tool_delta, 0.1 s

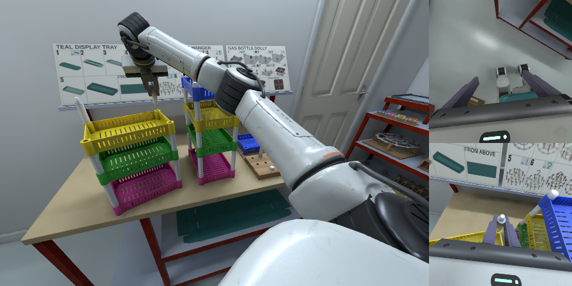R -245 139 652, -19 71 68, 96 0 27, 18. L -238 297 -47, 0 100 0, 63 0 77, 128. Base. Head -51 30. Camera 529, 0 50 87, 100 0 0

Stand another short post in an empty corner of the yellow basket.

R493501508500500500482 L500500500 B500500500
